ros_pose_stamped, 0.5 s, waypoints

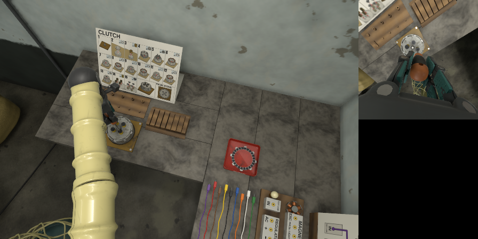R 769 -179 272, 0 -2 -100, -66 -76 1, 31. Base. Camera 543 -580 1071, 37 17 -91, 41 -91 0
pose: {position: {x: 0.7688, y: -0.1791, z: 0.2715}, orientation: {x: 0.937, y: -0.350, z: 0.006, w: 0.008}}
gripper: {position: 0.0309}
base: {forward: 0.0000, left: 0.0000, turn_left: 0.000}

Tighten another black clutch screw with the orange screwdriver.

pose: {position: {x: 0.7723, y: -0.1783, z: 0.2682}, orientation: {x: 0.588, y: -0.809, z: -0.003, w: 0.014}}
gripper: {position: 0.0000}
base: {forward: 0.0000, left: 0.0001, turn_left: 0.000}
